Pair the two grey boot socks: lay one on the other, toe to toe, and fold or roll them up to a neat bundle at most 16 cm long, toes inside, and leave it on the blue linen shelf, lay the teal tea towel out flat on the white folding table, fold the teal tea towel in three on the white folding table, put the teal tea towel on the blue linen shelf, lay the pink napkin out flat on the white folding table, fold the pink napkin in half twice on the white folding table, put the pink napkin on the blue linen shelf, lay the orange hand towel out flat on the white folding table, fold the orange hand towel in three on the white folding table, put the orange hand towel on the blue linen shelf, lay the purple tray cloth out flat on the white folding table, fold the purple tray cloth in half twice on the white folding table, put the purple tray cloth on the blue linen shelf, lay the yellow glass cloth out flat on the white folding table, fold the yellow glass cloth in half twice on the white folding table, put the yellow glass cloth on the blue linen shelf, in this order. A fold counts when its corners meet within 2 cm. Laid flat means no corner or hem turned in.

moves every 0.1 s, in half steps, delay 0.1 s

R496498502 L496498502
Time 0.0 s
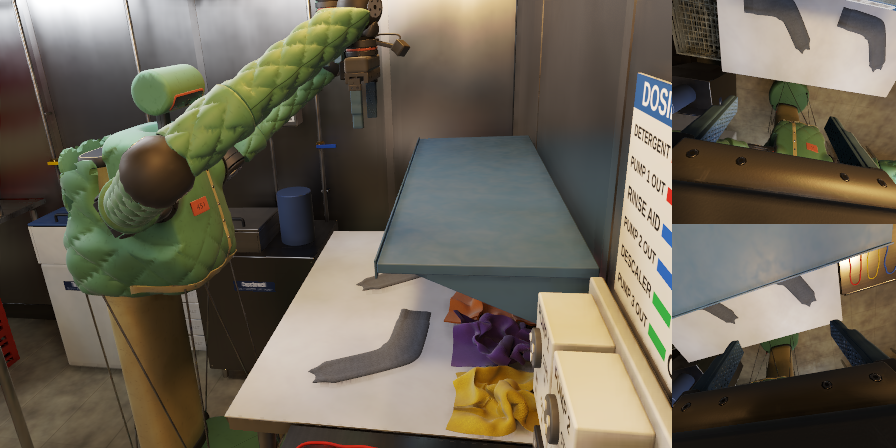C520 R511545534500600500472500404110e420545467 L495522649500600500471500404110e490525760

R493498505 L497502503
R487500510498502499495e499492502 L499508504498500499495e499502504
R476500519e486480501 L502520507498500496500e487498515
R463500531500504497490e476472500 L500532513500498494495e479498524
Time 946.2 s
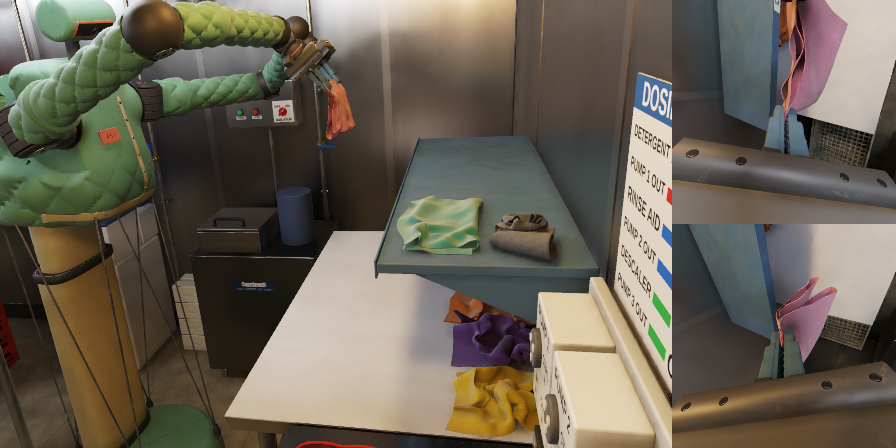C520 R493541661562578507422562505003e404490542 L499540691555576465431565532003e423547817

B528511500
B529511500
B529512500
B531513499
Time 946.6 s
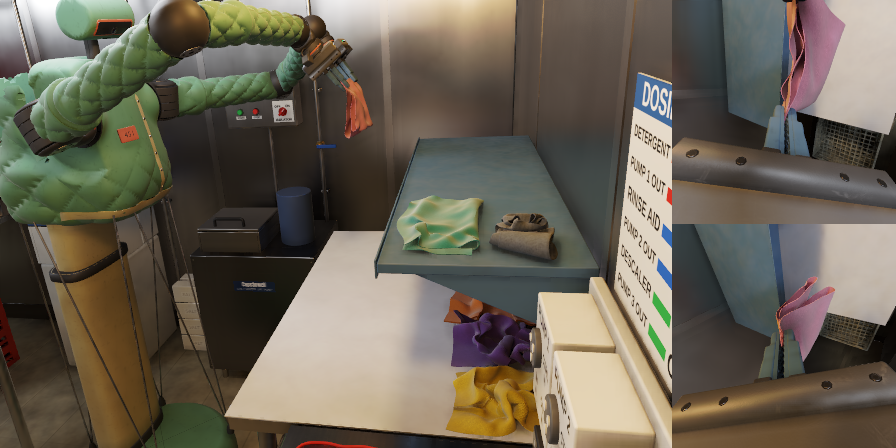C520 R506541662562578507422562505003e416490543 L513540692555576465431565532003e436547818

B532513499
B531513500
B531513500
B531512500
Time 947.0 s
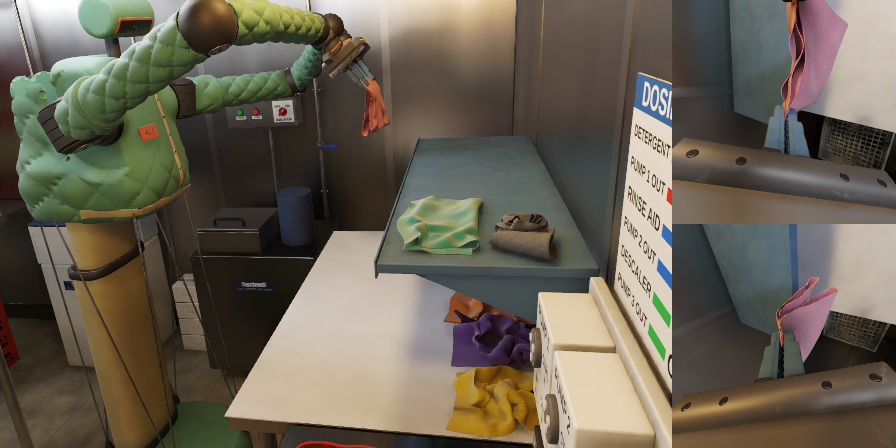C520 R521541663562578507422562505003e431490544 L527540694555576465431565532003e450547819

B531512500
B531513500
B528512500
B527511500
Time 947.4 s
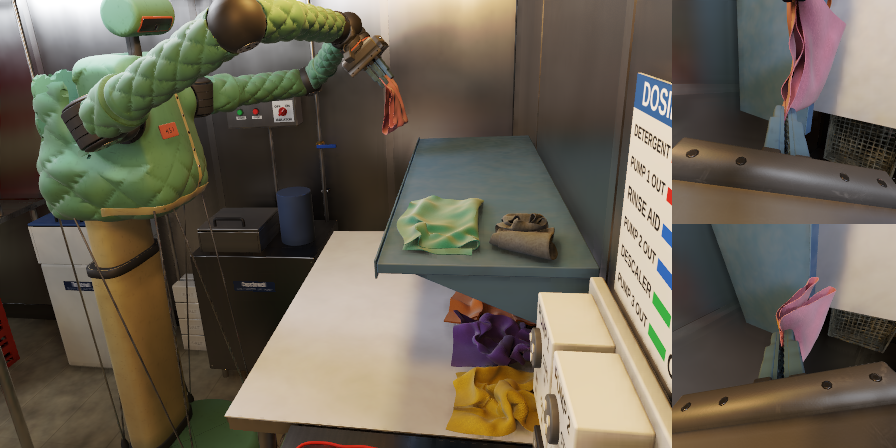C520 R535541664562578507422562505003e445490546 L542540695555576465431565532003e465547821

B526510500
B525510500
B523509500
B520508500
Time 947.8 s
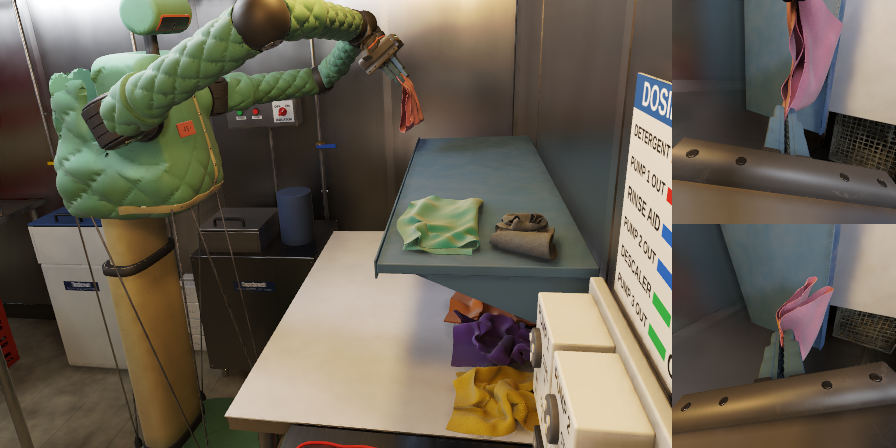C520 R547541665562578507422562505003e457490547 L553540696555576465431565532003e477547822

B518507500
B515506500
B513506500
B510505500
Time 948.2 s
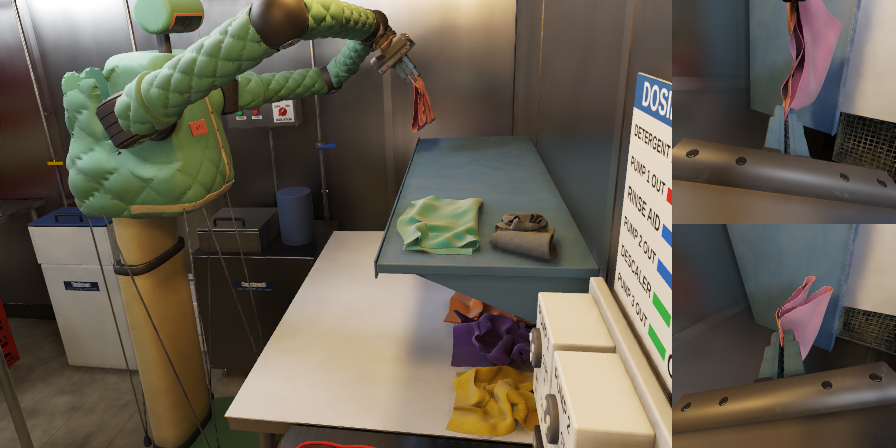C520 R555541666562578507422562505003e466490547 L562540696555576465431565532003e486547823

B507503500
B505502500
hold
hold
